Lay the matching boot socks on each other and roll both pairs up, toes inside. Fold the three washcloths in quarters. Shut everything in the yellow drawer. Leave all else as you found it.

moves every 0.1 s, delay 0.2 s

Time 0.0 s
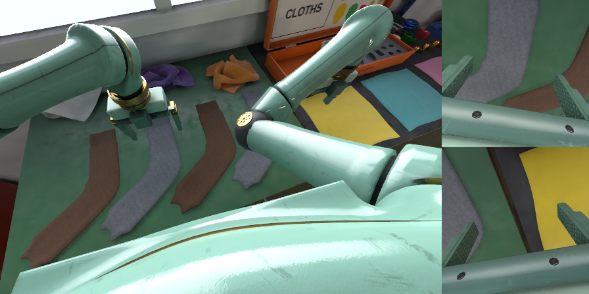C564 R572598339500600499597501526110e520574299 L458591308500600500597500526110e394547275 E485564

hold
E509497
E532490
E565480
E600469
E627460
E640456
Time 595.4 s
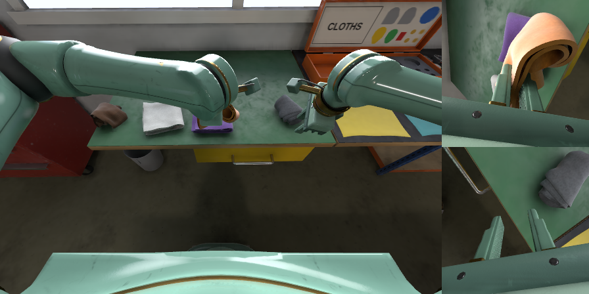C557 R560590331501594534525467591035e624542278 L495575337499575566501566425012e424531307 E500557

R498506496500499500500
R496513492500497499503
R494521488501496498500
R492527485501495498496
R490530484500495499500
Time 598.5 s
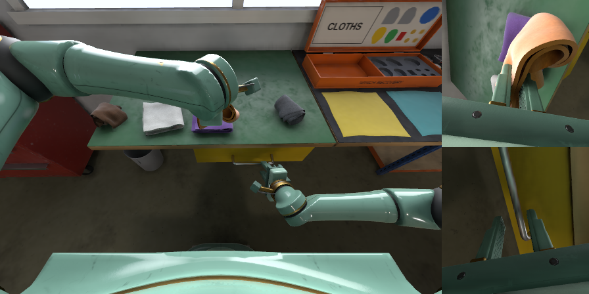C557 R541638319486558580499419558035e615576267 L495575337499575566501566425012e424531307 E500557

R499507512500501500500
R499505509500501500505
R499504506
hold
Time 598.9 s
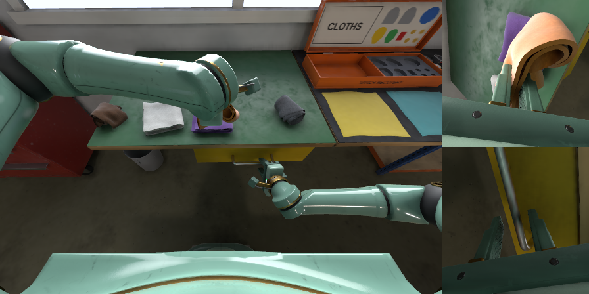C557 R541641325486557581500418558035e613577269 L495575337499575566501566425012e424531307 E500557

hold
hold
hold
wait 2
R500499500500500500470
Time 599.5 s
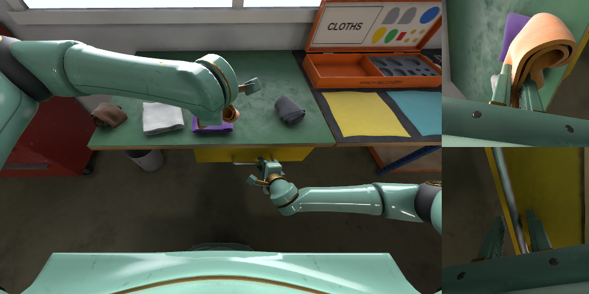C557 R540642326486557581500418558030e612578270 L495575337499575566501566425012e424531307 E500557

hold
hold
R500502498
hold
hold
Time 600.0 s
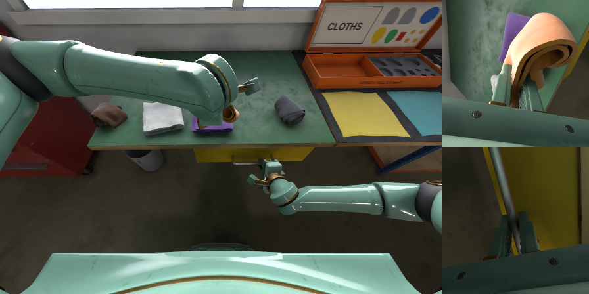C557 R540642327486557581499418557012e612578270 L495575337499575566501566425012e424531307 E500557

R500502495
R500503491499500501500
R499503484498500501500
R499504477
R498505473
R498505474497499502500
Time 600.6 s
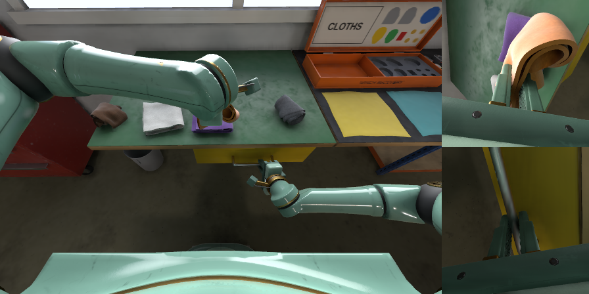C557 R541642325486556581499418557012e612578269 L495575337499575566501566425012e424531306 E500557

R498504475495497503500
R498504475494496503500
R498503474494497503500
R498503474496498503500
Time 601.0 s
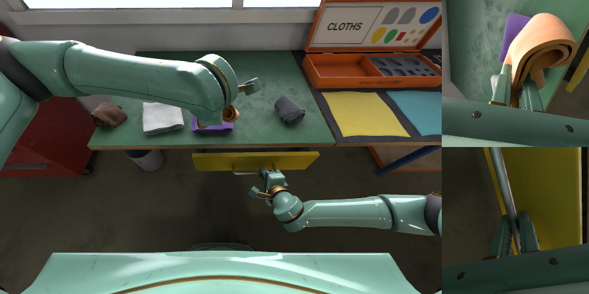C557 R541642315485558580499419558012e615579264 L495575337499575566501566425012e424531307 E500557

R498502475497498503500
R498502475497498503500
R498502475496497503500
R498502474496497503500
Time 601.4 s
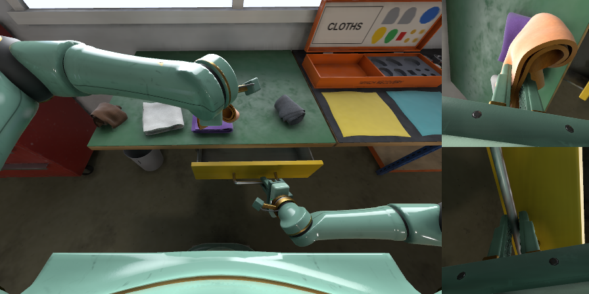C557 R541642305481561577499421562012e617578260 L495575337499575566501566425012e424531307 E500557

R498501475495498504500
R498501475495498504500
R497501475495497504500
R497501474495497504500
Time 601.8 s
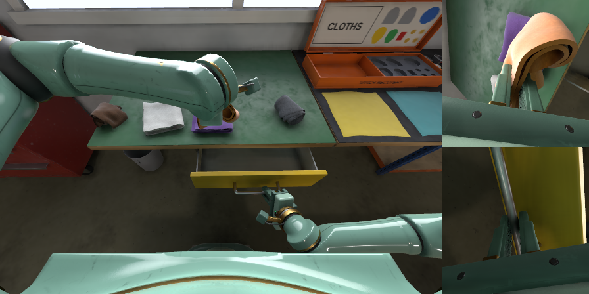C557 R541642296477564574498424565012e620578256 L495575337499575566501566425012e424531307 E500557

R497500474494498504500
R498500475494498503500
R497500476495498504500
R497499475496498504500
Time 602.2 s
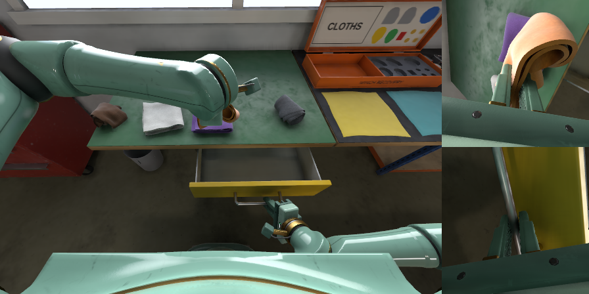C557 R541642286472567569498428570012e623576252 L495575337499575566501566425012e424531307 E500557

R497499477496498504500
R497499482496498503500
R497499488
hold
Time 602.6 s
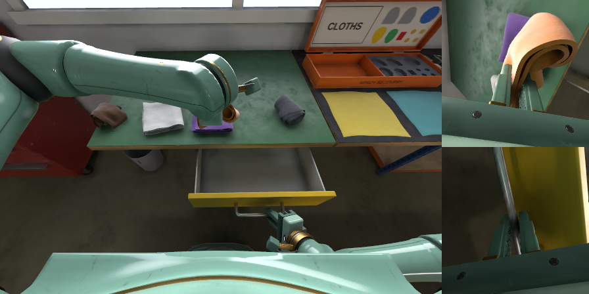C557 R541642277469570564498432573012e624575249 L495575337499575566501566425012e424531307 E500557

hold
hold
hold
hold
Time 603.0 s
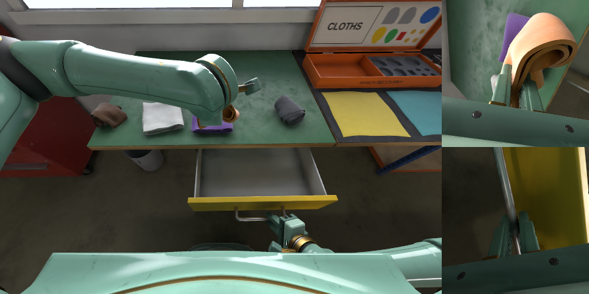C557 R541642275468571563498433575012e625575248 L495575337499575566501566425012e424531307 E500557

hold
hold
R497499497499500502500
R498498494
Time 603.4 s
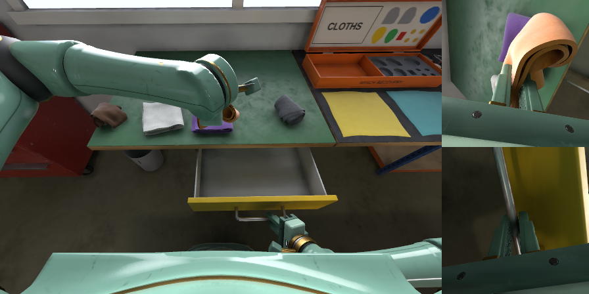C557 R541642275468571563498433575012e625575248 L495575337499575566501566425012e424531306 E500557

R498498492
R498498492499500502500
R497498492
R497498492499499502500
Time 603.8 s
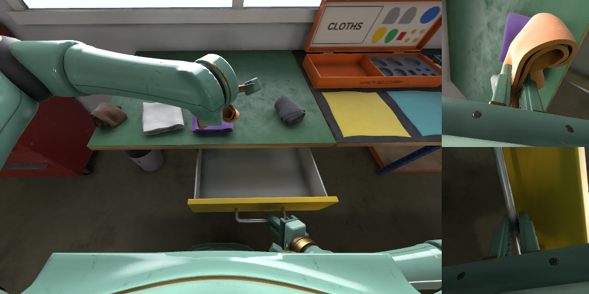C557 R541642273467571562498434575012e625575247 L495575337499575566501566425012e424531306 E500557

R497498491
R497498492499500502500
R497498492499500502500
R497498492
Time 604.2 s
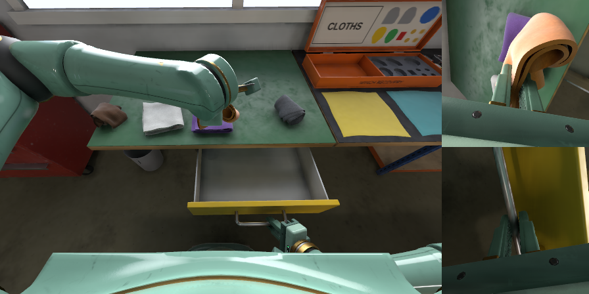C557 R541642271467571561498434575012e625575246 L495575337499575566501566425012e424531306 E500557

R497498491498500502500
R497498491
R497498492499499503500
R497498491
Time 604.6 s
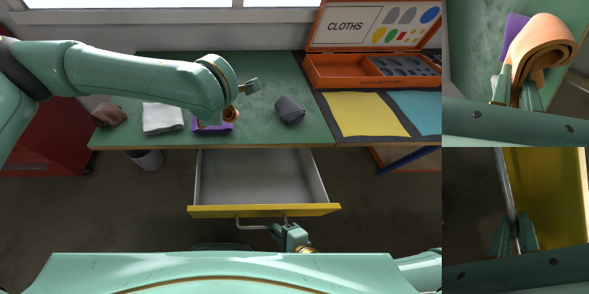C557 R541642268467572561498435576012e626575245 L495575337499575566501566425012e424531306 E500557

R497498491
R498499491499500502500
R498499492498500502500
R498499492
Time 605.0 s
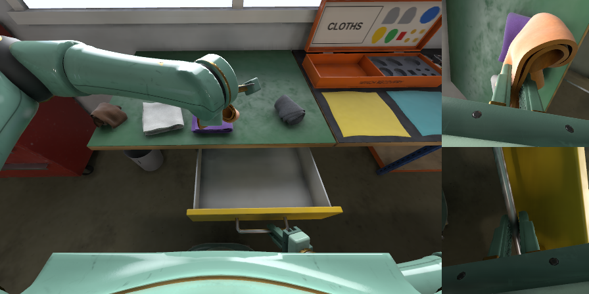C557 R541642265465572560498435576012e626575243 L495575337499575566501566425012e424531306 E500557

R498499491
R498499491499500502500
R498499492
R498499492498500503500e500499502
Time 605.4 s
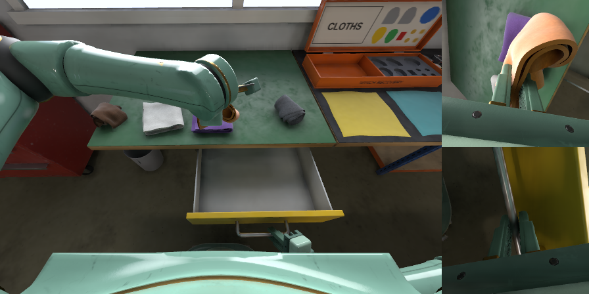C557 R541642263465573559498436577012e626575242 L495575337499575566501566425012e424531306 E500557

R498499492
R498499492
R498499492
R498499492
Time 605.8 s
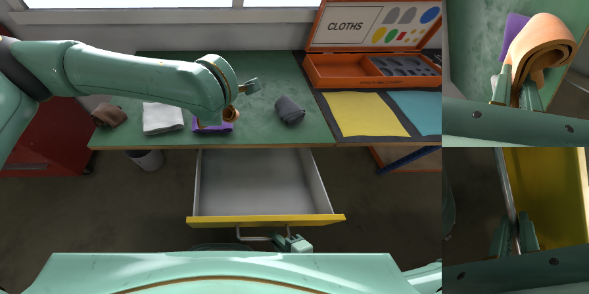C557 R541642260464573558498437578012e626574242 L495575337499575566501566425012e424531306 E500557

R497499492498500502500
R497499492
R497499492498500503500
R497499492
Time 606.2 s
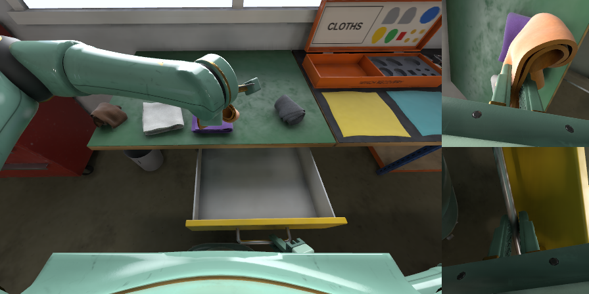C557 R541642258464573558498438578012e626575241 L495575337499575566501566425012e424531307 E500557

R497499492
R497499492
R497499492499500503500
R497499493
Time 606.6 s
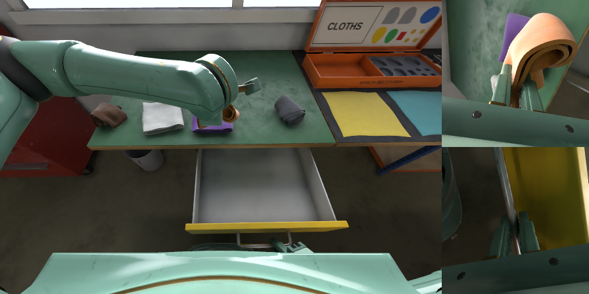C557 R541642255463574557498438579012e627575240 L495575337499575566501566425012e424531306 E500557

R497499495
R497499497
hold
hold
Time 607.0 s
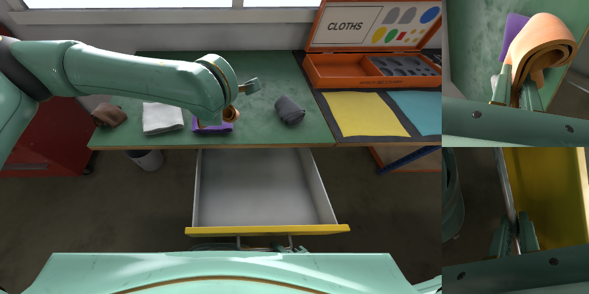C557 R541642253462573557498438579012e627575239 L495575337499575566501566425012e424531307 E500557

L501501494501500500500
L502502487502500500500
L503503481503500500500
L503505478503500500500
L504508477503500500500
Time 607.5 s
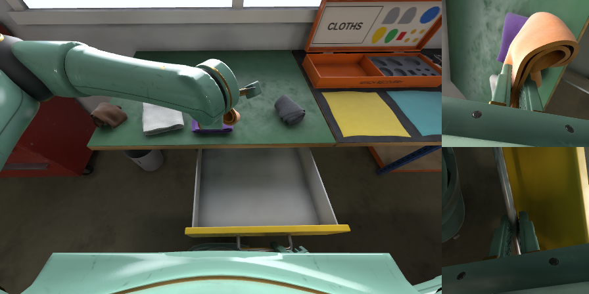C557 R541642253462573557498439579012e627575239 L496576335499574567501567426012e425531307 E500557

L504510479503500501500
L505514482
L505518484502500500500
L504521486503500500500
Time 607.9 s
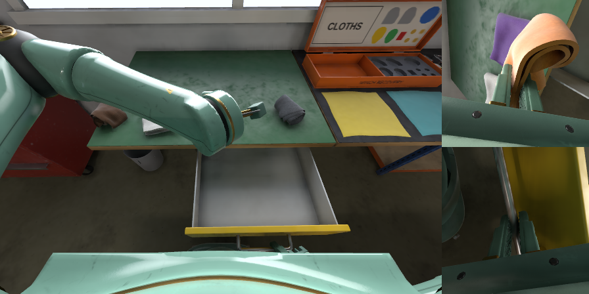C557 R541642253462573557498439579012e627575239 L498579326499572570500570428012e430529308 E500557

L503522487504500500500
L503522488503500500500
L504522488503500500500e512518500
L503523490e510520499
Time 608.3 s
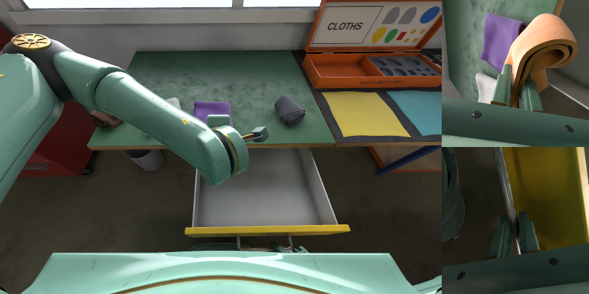C557 R541642253462573556498439579012e627575239 L499588320498569572500572431012e436533308 E500557

L502524492502500500500e509519498
L502525496502501500500e506519498
L501525499502501499500
L500525501502500499500
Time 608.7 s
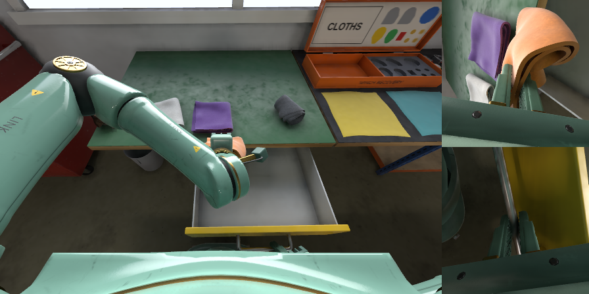C557 R541642253462573556498439579012e627575239 L501598316498567574500574433012e441541308 E500557

L500525501502500500500
L500525501
L500524501502500500500
L500520501
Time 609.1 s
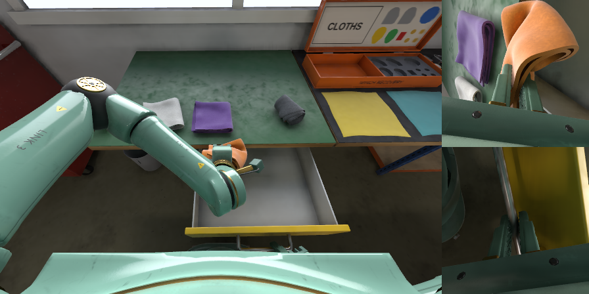C557 R541642253462574556498439579012e627575239 L501609316499565576500576435012e442549307 E500557

R497499499499501502500 L500514500
L499506500
L499502499
hold
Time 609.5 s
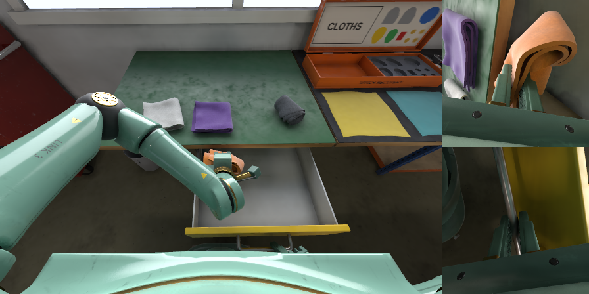C557 R541642253462574556498439579012e627575239 L502618317499564576500576436012e443554305 E500557

hold
hold
hold
hold
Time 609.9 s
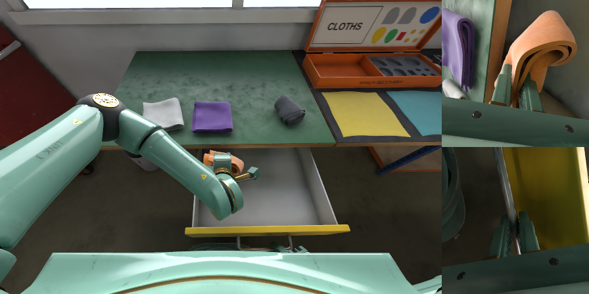C557 R541642253463574556498439579012e627575239 L502618317499565576500576435012e443555305 E500557

hold
hold
hold
hold
